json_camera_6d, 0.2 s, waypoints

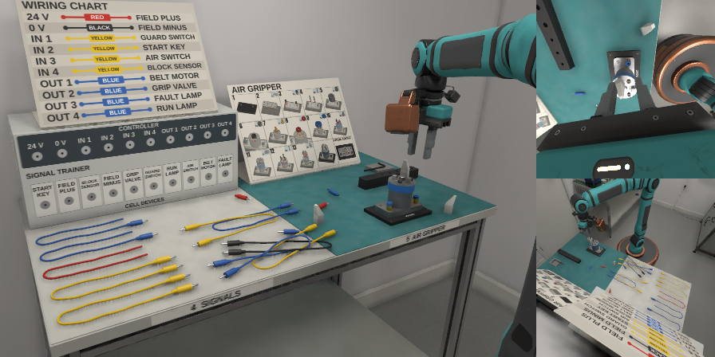R 372 -66 1127, -4 94 35, 66 28 -70, 32. Base. Camera 485, 2 -94 -35
{"arm": {"position": [0.372, -0.066, 1.127], "rotation": [0.753, -0.204, 0.626, 0.657, 0.285, -0.698], "gripper": 0.032}, "base": [0.000, 0.000, 0.000]}

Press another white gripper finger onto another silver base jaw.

{"arm": {"position": [0.408, -0.048, 1.132], "rotation": [0.981, -0.043, 0.187, 0.190, 0.351, -0.917], "gripper": 0.032}, "base": [0.000, 0.000, 0.000]}
